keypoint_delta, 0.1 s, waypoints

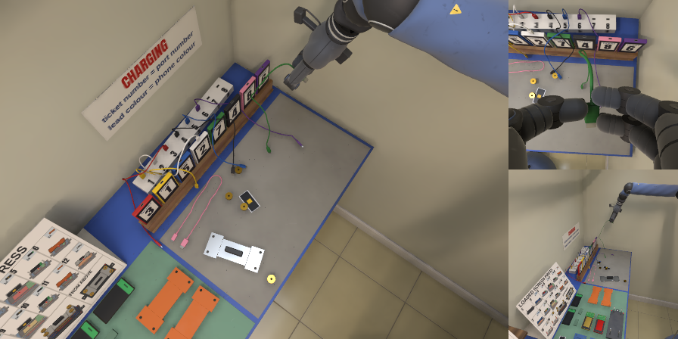R 109 640 486, -29 94 20, 58 1 81, 6, tips 0 -17 159, 15 7 161, -15 15 160. Base. Camera 1880, 1 94 35, 100 -1 0

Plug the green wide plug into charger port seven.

R450528560500498507494498498t500506497i500494497m500496498 B500500500
